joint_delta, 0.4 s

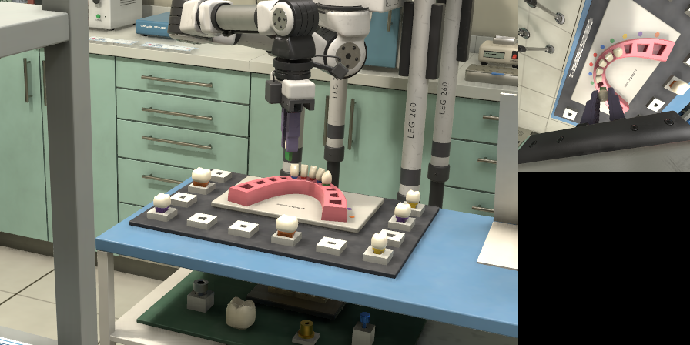R joints 42 102 -78 107 -75 97 -68, 692 105 115, -1 0 -100, 71 70 0, 16. Torso joints 580. Camera 2031 738 554, -84 -44 -32, -47 88 3

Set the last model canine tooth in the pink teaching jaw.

R516490498514492499466494
